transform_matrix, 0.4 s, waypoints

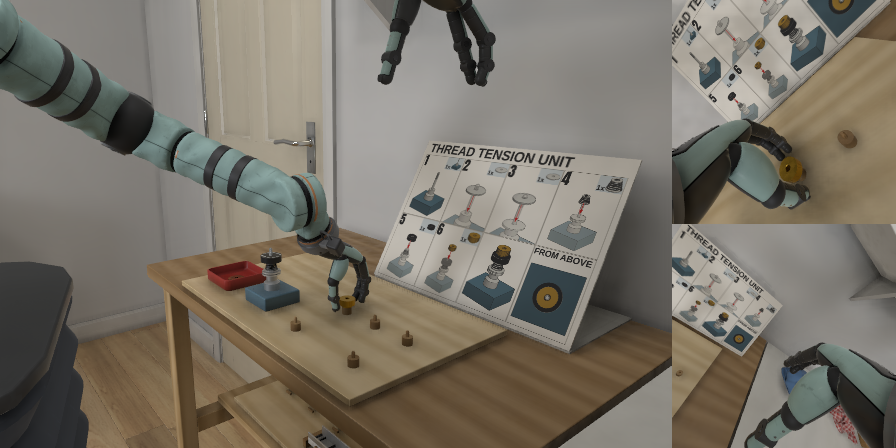R 510 38 382, 0 0 -100, 100 0 0, 81, tips 13 -10 103, 18 89 104, 3 89 105. L 531 321 36, 0 0 -100, -89 -46 0, 41, tips 13 -12 104, 20 -66 106, 6 -66 105. Base. Camera 234 -437 367, 33 91 -24, 94 -35 -1
right matrix: -0.001 1.000 -0.004 0.510 1.000 0.001 0.001 0.038 0.001 -0.004 -1.000 0.382; gripper: 0.081; thumb: 0.013 -0.010 0.103; index: 0.018 0.089 0.104; middle: 0.003 0.089 0.105
left matrix: 0.458 -0.889 -0.002 0.531 -0.889 -0.458 -0.004 0.321 0.002 0.004 -1.000 0.036; gripper: 0.041; thumb: 0.013 -0.012 0.104; index: 0.020 -0.066 0.106; middle: 0.006 -0.066 0.105
base: 0.000 0.000 0.000

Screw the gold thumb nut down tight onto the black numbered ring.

right matrix: -0.001 1.000 -0.003 0.510 1.000 0.001 -0.002 0.037 -0.002 -0.003 -1.000 0.382
left matrix: 0.453 -0.892 0.001 0.531 -0.892 -0.453 -0.002 0.321 0.002 0.000 -1.000 0.038; gripper: 0.042; middle: 0.006 -0.065 0.105
